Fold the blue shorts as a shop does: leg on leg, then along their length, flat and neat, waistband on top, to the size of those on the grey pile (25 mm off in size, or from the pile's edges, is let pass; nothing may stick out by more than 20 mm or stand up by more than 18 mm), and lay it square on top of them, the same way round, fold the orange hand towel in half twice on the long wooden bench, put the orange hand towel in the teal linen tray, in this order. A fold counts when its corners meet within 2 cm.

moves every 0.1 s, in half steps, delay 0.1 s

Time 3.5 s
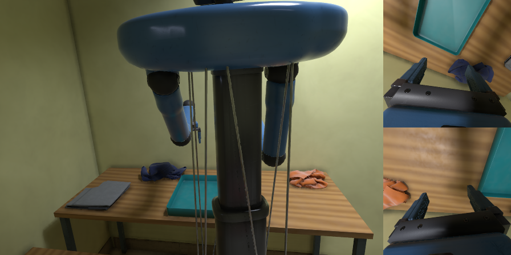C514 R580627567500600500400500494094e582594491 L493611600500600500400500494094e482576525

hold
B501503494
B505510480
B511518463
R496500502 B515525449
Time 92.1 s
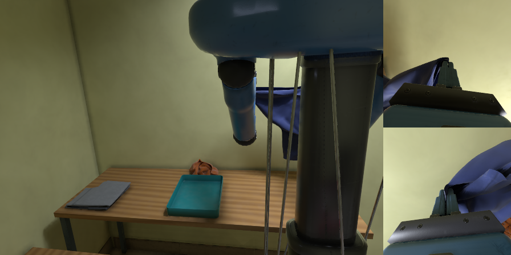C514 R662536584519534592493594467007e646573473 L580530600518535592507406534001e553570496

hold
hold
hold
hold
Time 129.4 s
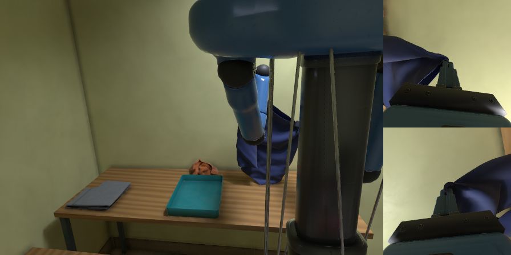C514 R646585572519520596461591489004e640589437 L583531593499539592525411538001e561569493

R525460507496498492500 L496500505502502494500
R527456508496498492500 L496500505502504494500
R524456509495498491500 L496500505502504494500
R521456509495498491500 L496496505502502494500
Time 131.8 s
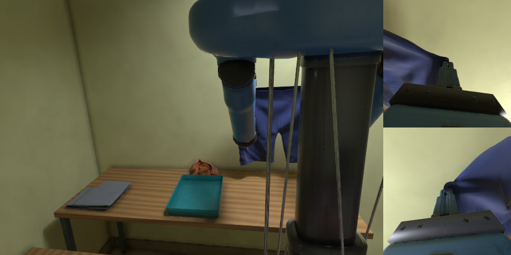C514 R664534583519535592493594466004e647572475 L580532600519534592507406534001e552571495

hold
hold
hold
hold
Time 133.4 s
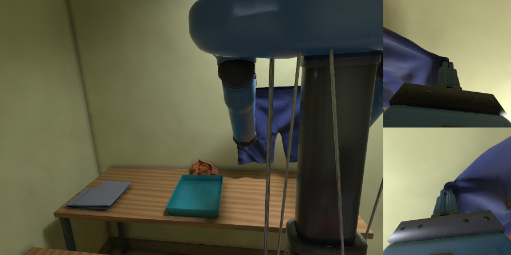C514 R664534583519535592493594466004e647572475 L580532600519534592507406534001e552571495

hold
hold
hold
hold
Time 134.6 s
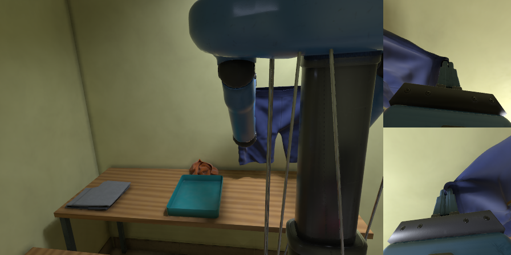C514 R664534583519535592493594466004e647572475 L580532600519534592507406534001e552571495

hold
hold
hold
hold
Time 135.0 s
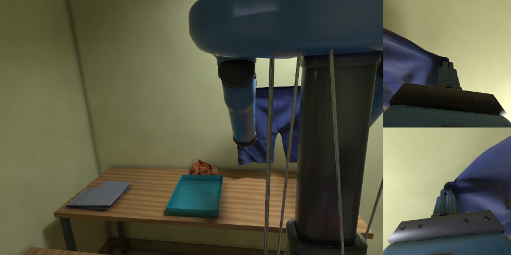C514 R664534583519535592493594466004e647572475 L580532600519534592507406534001e552571495

hold
hold
hold
hold
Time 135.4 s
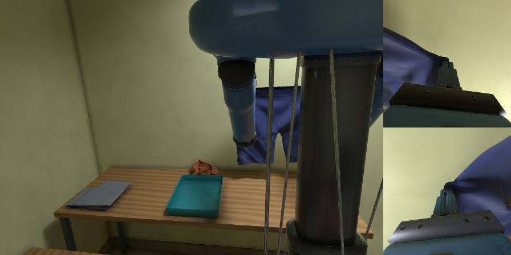C514 R664534583519535592493594466004e647572475 L580532600519534592507406534001e552571495

hold
hold
hold
hold
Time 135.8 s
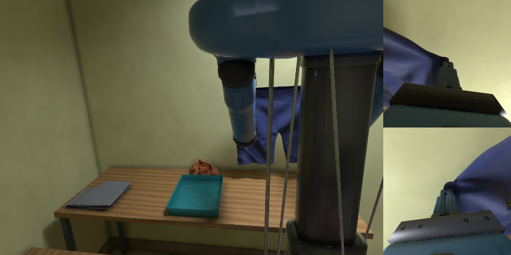C514 R664534583519535592493594466004e647572475 L580532600519534592507406534001e552571495

hold
hold
hold
hold
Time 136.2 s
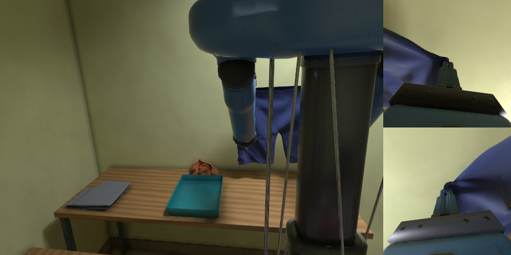C514 R664534583519535592493594466004e647572475 L580532600519534592507406534001e552571495

hold
hold
hold
hold
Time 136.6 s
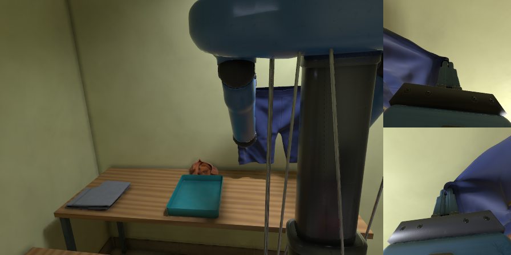C514 R664534583519535592493594466004e647572475 L580532600519534592507406534001e552571495

hold
hold
hold
hold
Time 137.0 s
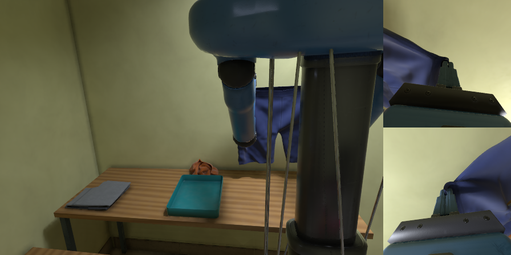C514 R664534583519535592493594466004e647572475 L580532600519534592507406534001e552571495

hold
hold
hold
hold
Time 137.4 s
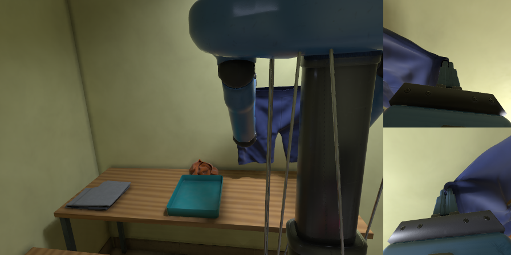C514 R664534583519535592493594466004e647572475 L580532600519534592507406534001e552571495

hold
hold
hold
hold
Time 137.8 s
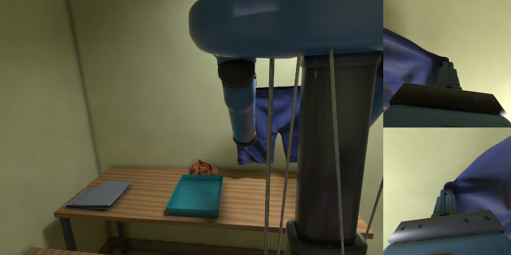C514 R664534583519535592493594466004e647572475 L580532600519534592507406534001e552571495

hold
hold
hold
hold
hold
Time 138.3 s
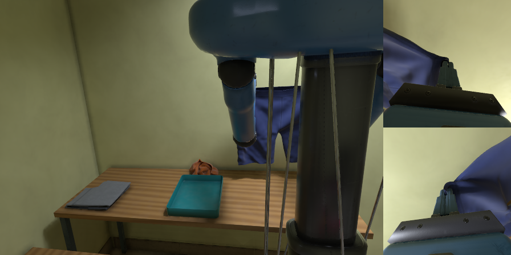C514 R664534583519535592493594466004e647572475 L580532600519534592507406534001e552571495

hold
hold
hold
R500498503 L499498504
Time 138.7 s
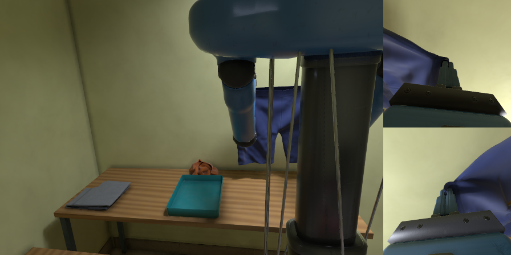C514 R664534583519535592493594466004e647572475 L580532600519534592507406534001e552571495

R503498510 L501498511
R506500522503500500500 L503500522503500500500
R508502532 L502502532
R508504542503500500500 L504504541
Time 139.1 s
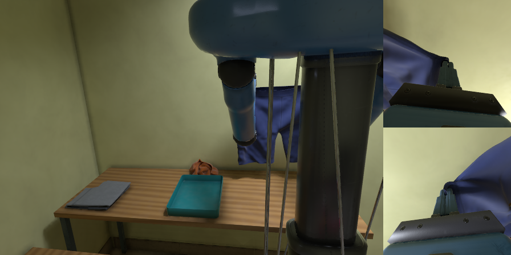C514 R665534586519534592494594467004e647571476 L580532603519534592507406533001e552570496

R509504547 L507504546503498500500
R511508547504500501500 L509508547504498501500
R511510544506500499500 L509510547504500501500
R509514543 L507514543
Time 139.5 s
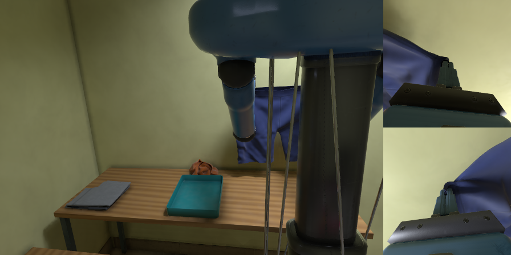C514 R666535595518533593494594468004e648567480 L582534612519532593506405532001e553567500

R508516542503502500500 L506516541
R507524536 L506526538
R508532532 L505534532
R507534526 L505534527
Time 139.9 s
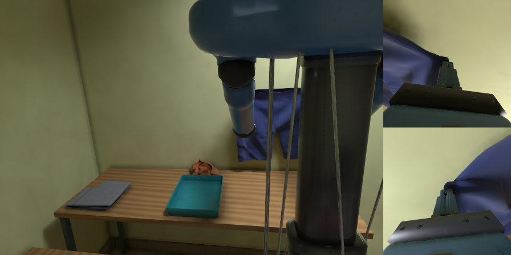C514 R668539604519531593494595470004e649564483 L584538621519532593506405531001e554563503

R508530519 L504530521
R505522509 L503522512
R503512502 L502512504
R501506498
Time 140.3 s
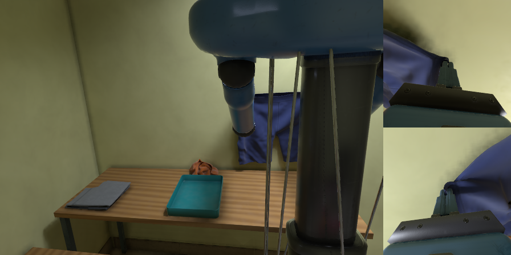C514 R669546610519531593494595470004e649563484 L585546628519531593506405531001e554563504

hold
L498498499
hold
hold
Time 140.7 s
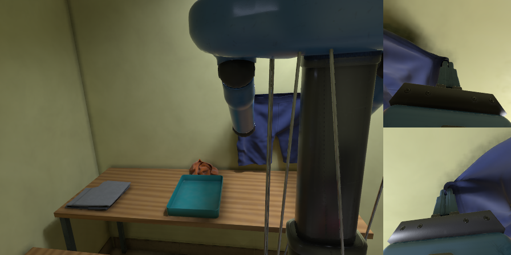C514 R669547610519531593494595470004e649563484 L585546628519531593506405531001e554563504

hold
hold
hold
hold
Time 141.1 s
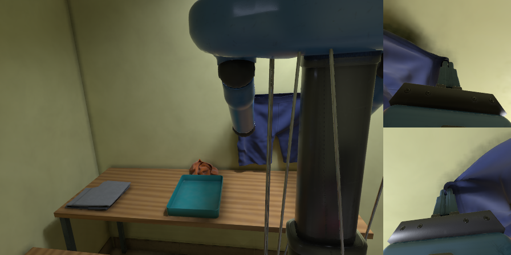C514 R669547611519531593494595470004e649563484 L585546628519531593506405531001e554563504

hold
hold
hold
hold
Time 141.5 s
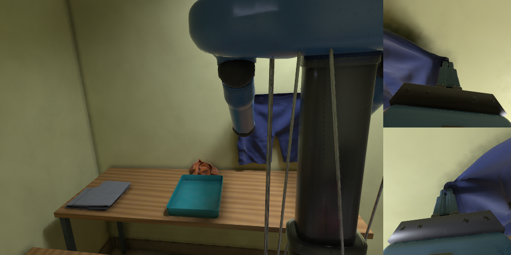C514 R669547610519531593494595470004e649563484 L585546628519531593506405531001e554563504

hold
hold
hold
hold
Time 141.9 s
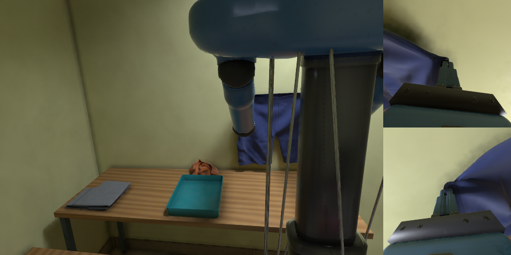C514 R669547610519531593494595470004e649563484 L585546628519531593506405531001e554563504

hold
hold
hold
hold
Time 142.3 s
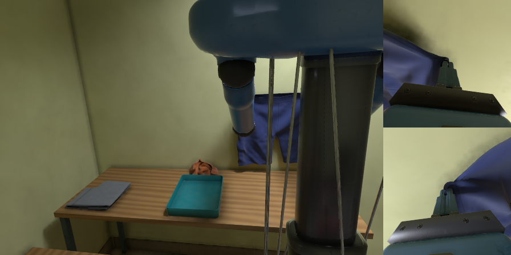C514 R669547610519531593494595470004e649563484 L585546628519531593506405531001e554563504

hold
hold
hold
R501502496 L498502493
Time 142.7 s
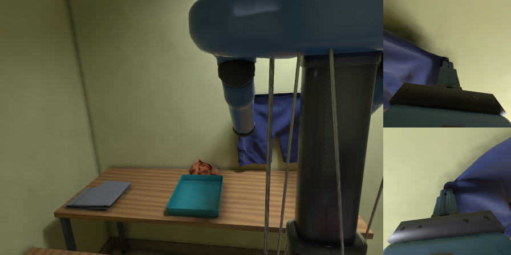C514 R669547610519531593494595470004e649563484 L585546628519531593506405531001e554563504

R499508492 L497508490
R498516483 L496516482
R497522475498500499500 L493524474
R497532465497500500500 L492534465497500500500
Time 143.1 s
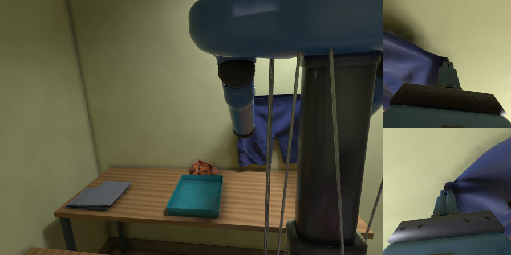C514 R669549609519531593494595470004e649565482 L585548626519531593506405531001e553565502

R495540458497502500500 L489540459
R494548449496502499500 L487546452496498502500
R490550444494500501500 L486550446496498502500
R489550443494500501500 L486550443496498502500
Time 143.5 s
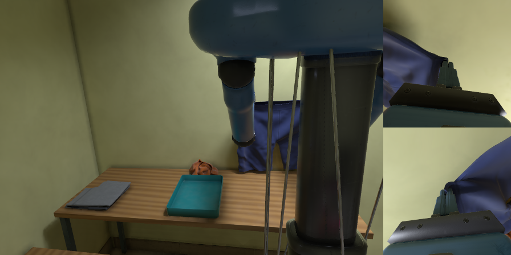C514 R668558600519534592494594467004e648572474 L583558617519534592507406533001e551572494

R488550445494502501500 L487550442494500501500
R489552443494502501500 L488550445493500502500
R489552443494500501500 L488552445493498502500
R488550445494500501500 L488552445494498501500
